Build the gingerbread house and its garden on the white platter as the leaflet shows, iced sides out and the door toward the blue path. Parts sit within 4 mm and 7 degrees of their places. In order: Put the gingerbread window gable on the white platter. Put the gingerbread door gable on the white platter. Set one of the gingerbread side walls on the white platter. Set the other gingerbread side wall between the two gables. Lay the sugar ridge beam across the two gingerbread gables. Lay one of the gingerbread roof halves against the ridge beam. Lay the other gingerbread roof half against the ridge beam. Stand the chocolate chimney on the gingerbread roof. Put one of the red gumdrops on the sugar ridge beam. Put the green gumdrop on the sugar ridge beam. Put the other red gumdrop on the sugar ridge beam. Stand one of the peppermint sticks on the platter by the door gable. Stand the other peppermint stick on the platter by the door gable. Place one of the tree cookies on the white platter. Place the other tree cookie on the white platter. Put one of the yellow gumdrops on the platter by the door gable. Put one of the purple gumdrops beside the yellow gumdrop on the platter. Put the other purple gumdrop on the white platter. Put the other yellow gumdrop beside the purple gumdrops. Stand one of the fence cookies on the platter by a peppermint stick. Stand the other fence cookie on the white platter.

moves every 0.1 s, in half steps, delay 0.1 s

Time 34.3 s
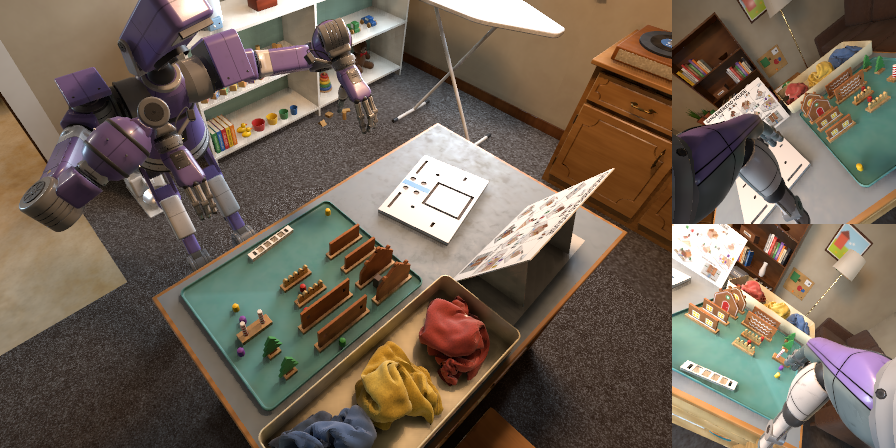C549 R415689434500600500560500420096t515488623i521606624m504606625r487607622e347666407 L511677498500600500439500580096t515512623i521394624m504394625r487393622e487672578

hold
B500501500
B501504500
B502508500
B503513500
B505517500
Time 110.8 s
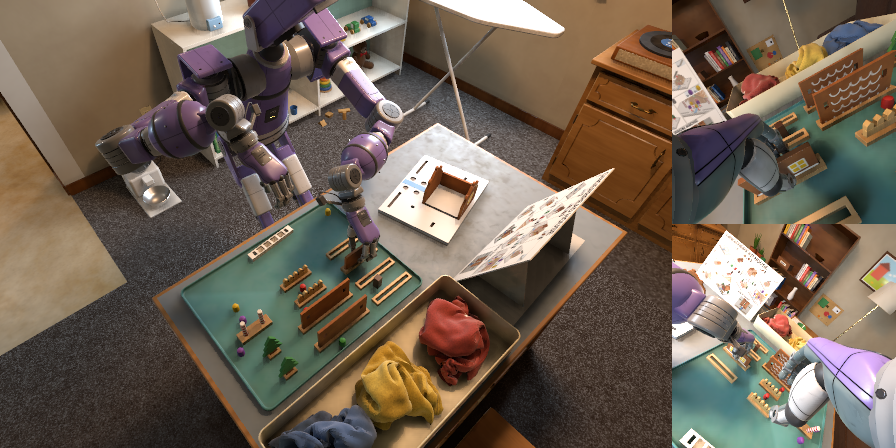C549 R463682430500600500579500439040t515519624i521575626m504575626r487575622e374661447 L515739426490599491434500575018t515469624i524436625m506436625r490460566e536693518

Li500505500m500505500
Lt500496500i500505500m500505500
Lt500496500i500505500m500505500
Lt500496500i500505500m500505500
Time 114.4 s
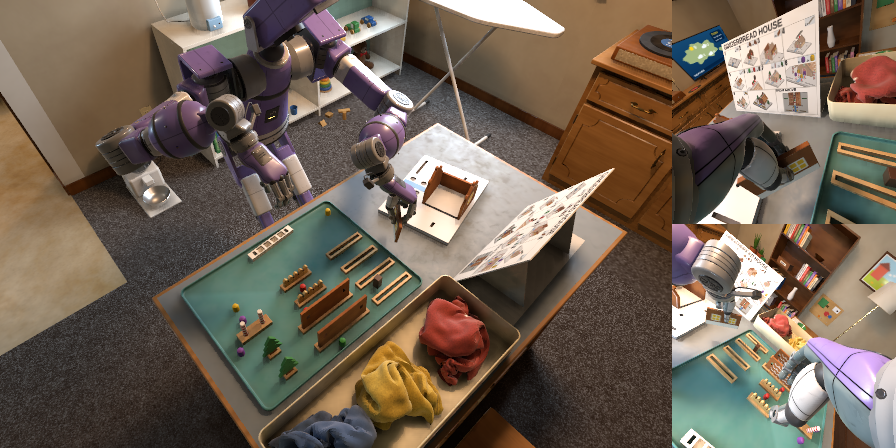C549 R463682430500600500579500439040t515519624i521575626m504575626r487575622e374661446 L543721442493598483400494502003t515462624i523444625m506444625r490457555e543687522

L531502519500468502500
L533502520500470502500
L532502517500470502500
L532502517501470504500
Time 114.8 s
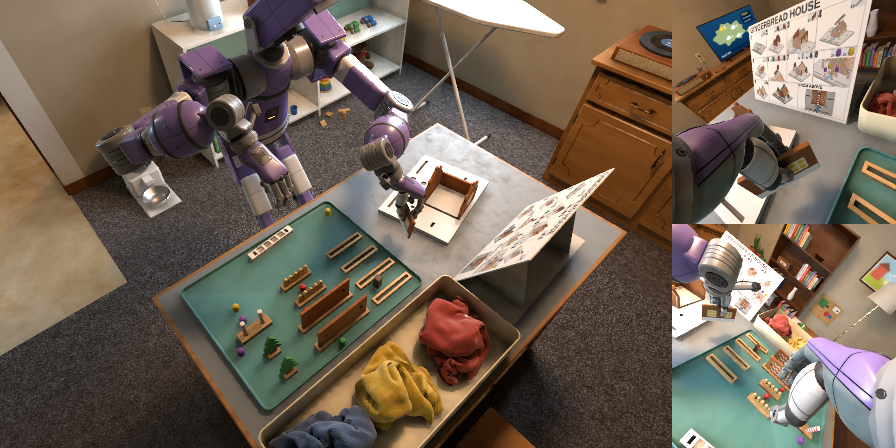C549 R463682430500600500579500439040t515519624i521575626m504575626r487575622e374661446 L550722446496598481403492479003t515462624i523444625m506444625r490457555e543687522

L530502517501470504500
L531502519500468502500e504490501
L533502520500468502500e508480501
L536500518500470502500e508476499
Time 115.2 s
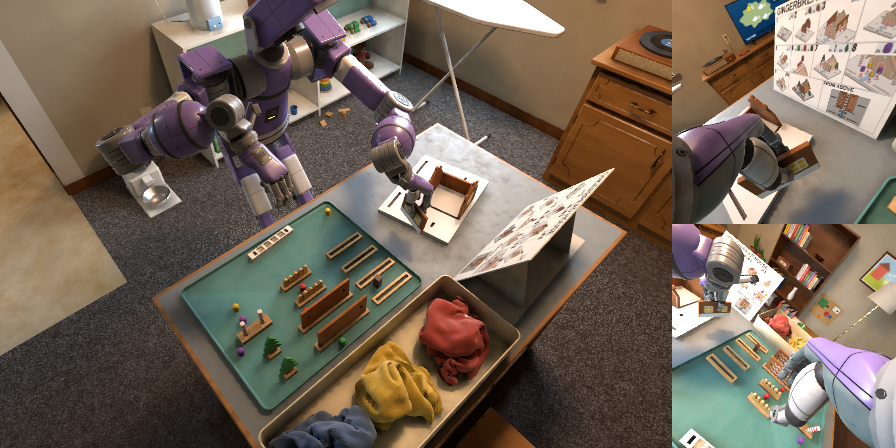C549 R463682430500600500579500439040t515519624i521575626m504575626r487575622e374661447 L557722450498598480410489457003t515462624i523444625m506444625r490457555e543687522

L534500516500470502500e507478497
L532504515502470502500
L532504517502470502500e503482496
L532504517500470502500
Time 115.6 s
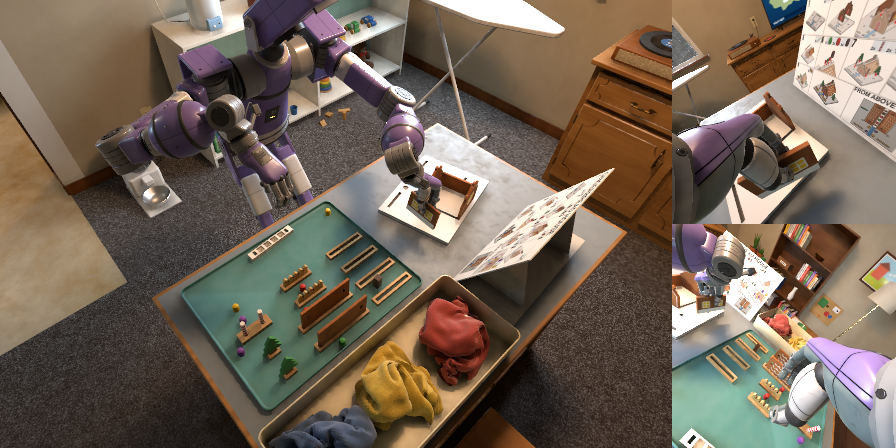C549 R463682430500600500579500439040t515519624i521575626m504575626r487575622e374661447 L564723454501598480423488438003t515462624i523444625m506444625r490457555e545683521

L539508525500470502500
L542516531499470504500
L543526537500478502500e517506521
L536530538500488500500
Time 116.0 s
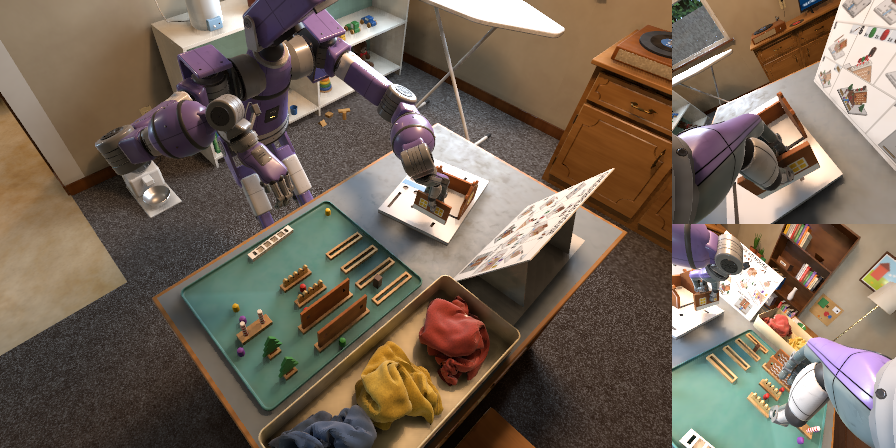C549 R463682430500600500579500439040t515519624i521575626m504575626r487575622e374661447 L572725459503598481439486422003t515462624i523444625m506444625r490457555e545681522

L529528535500494500500
L520524528
L513516518
L506508511
